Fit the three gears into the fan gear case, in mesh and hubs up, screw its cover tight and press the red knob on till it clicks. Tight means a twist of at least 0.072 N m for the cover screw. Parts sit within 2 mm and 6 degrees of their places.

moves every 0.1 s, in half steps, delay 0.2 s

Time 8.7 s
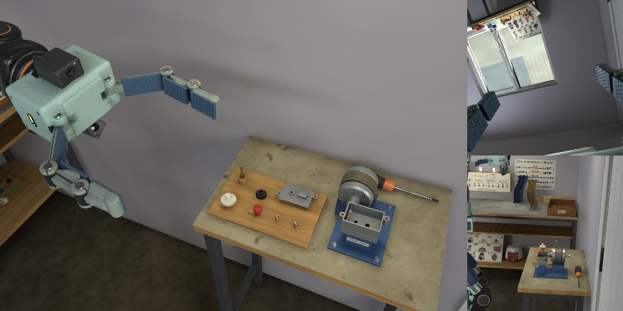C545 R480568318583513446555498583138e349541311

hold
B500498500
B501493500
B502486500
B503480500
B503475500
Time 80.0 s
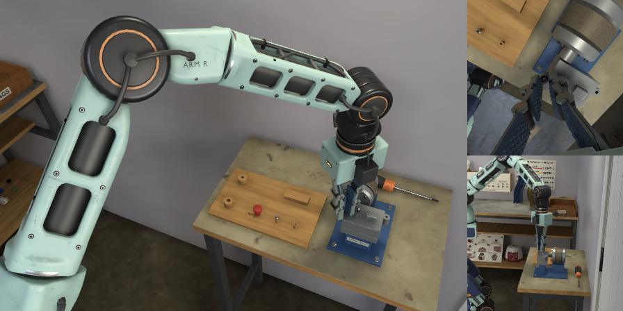C545 R541664370500600500588500547012e464559349

R501498499500400500488
R500500500500480500500
R500500500500570500500
R499502499501612501500
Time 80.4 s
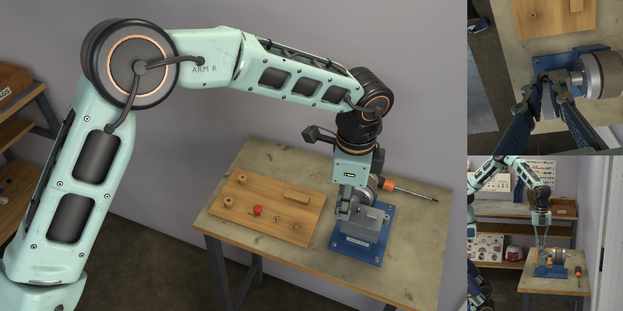C545 R541664370500600500524500597012e467556343

R499502499501618501500e482518533
R500502500500618500500
R500502500500620500500
R500502500501618499500e482520533
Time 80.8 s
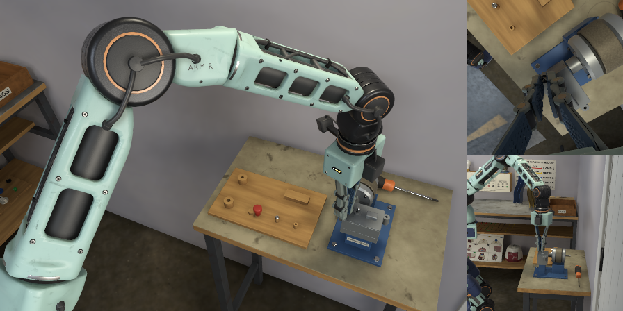C545 R541664370500600500580500561008e465558347

R500502500501618499500
R500502500501618499500
R500502500503618500500e486528531
R500502500503620500500
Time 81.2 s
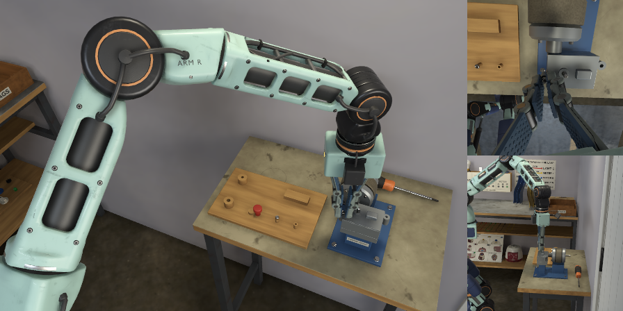C545 R541664370500600500597500475008e461562354

R500502500500618500500
R499502499500618500500e489532528
R500502497501600499514
R500502497500520500505
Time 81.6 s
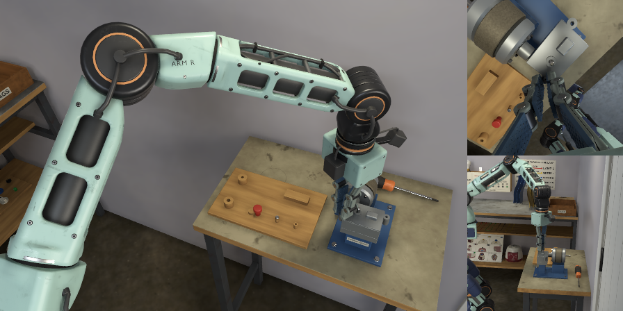C545 R541664370500600500540500408008e458568360

R500502497499430501500e507486487
R500502497497388500500
R501502499497380500500
R501502499497380500500e515476473
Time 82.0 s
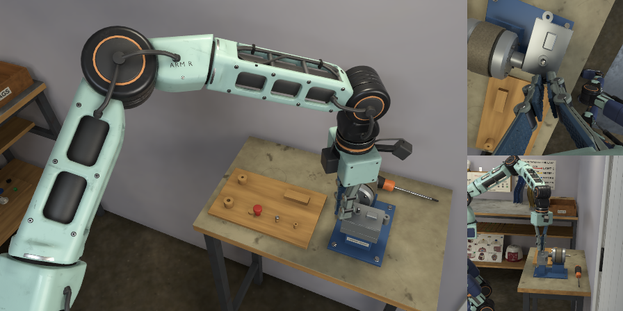C545 R541664371500600500524500403008e457569361

R501500501499382501500
R499500501499382501500
R501498501499380499500e513476473
R501498501499382499500
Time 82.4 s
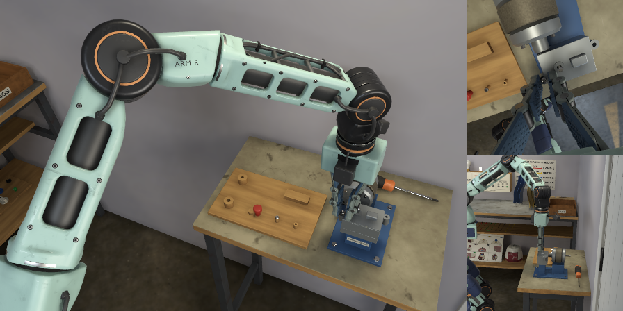C545 R541664370500600499591500459013e460564355

R499500501497382500500
R501500499497382500500e517484472
R500498500499382501500
R500498500500380500500
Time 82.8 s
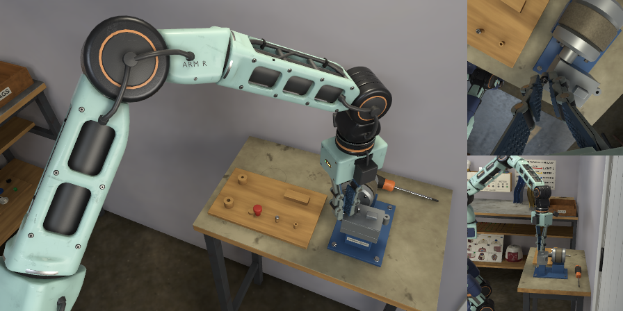C545 R541664370500600499589500546013e464559349

R501498501500390500500e514488475
R500500500499434499500
R499502501500474500500
R500500500500496500500
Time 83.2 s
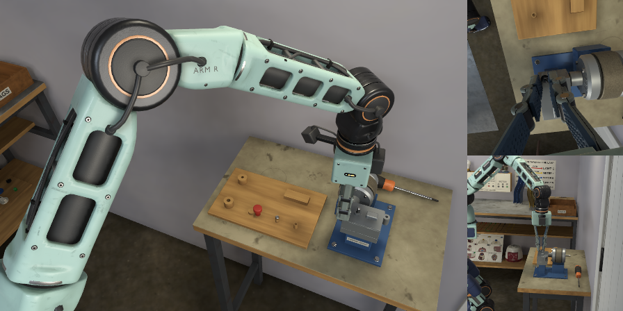C545 R541664370500600500522500598013e467556343

hold
hold
R499500499500550500487
R500500497501600501500
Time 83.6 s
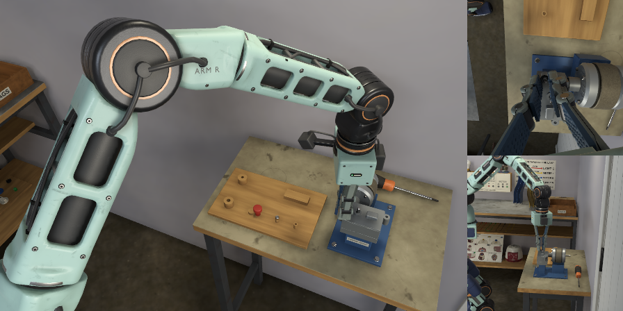C545 R541664370500600500511500599013e468555342

R500502500503618500500e483516531
R500502500503620500500
R500502500500618500500
R500502500500618500500e485520533
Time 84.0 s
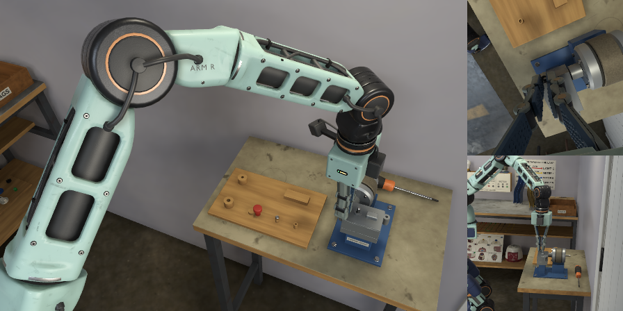C545 R541664370500600500564500576008e465557346

R499502499500618500500
R499502499503616500500e483524531
R499502499503618500500
R499502499500618500500
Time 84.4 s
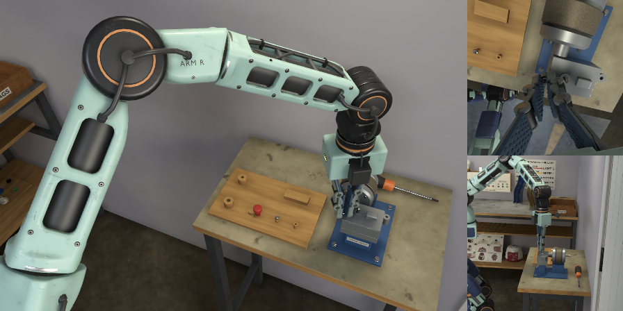C545 R541664370500600499600500497007e462561352

R499502499500618500500e487528530
R499502499501618501500
R499502499501620501500e489532528
R499502499500600500514
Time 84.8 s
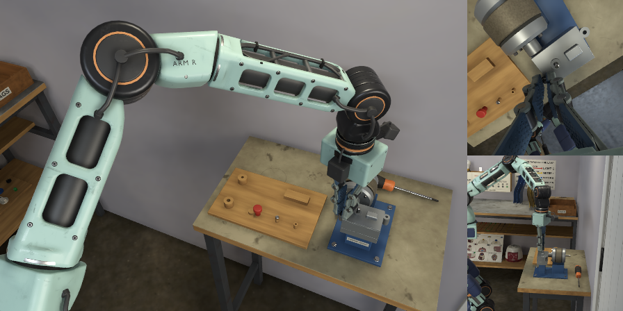C545 R541664371500600500560499420007e458567359

R499502499500520500505
R500502497500430500500
R501502499497388500500e510476479
R501500501497382500500
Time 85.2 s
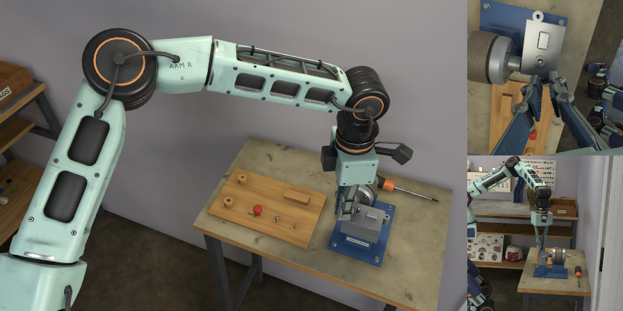C545 R541664371500600500506500400012e457571362

R501500501497382500500e513476476
R503500500500384500500
R500500500500382500500
R500500500497380500500e513478473
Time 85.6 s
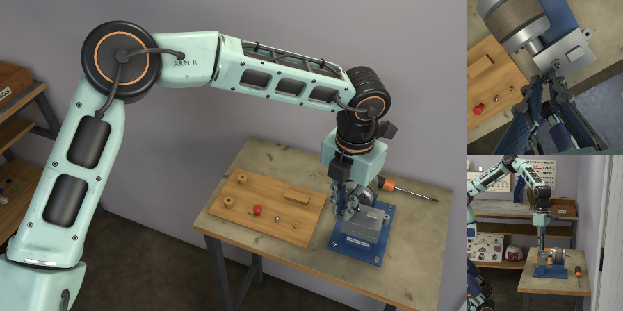C545 R541664370500600499580499440012e460565357

R500500500497382500500
R500500503497382500500e513482473
R501500499499384499500
R500500500500382500500
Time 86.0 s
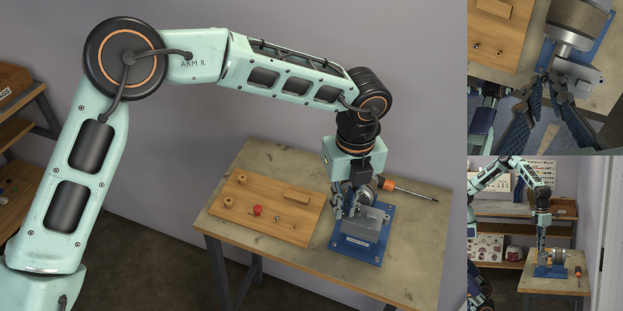C545 R541664370500600499597500526012e463560351

R500500500499382501500e515488473
R501500501497398500488
R499500501500480500500
R500500500503570500500
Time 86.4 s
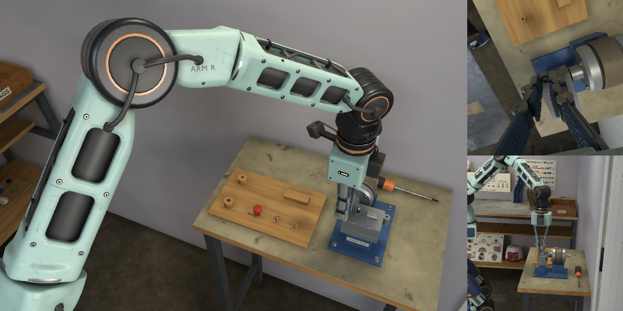C545 R541664370500600500541500591012e467556344

R500500500503612500500e483514531
R500500500500620500500
R500500500500620500500
R499500499503620500500
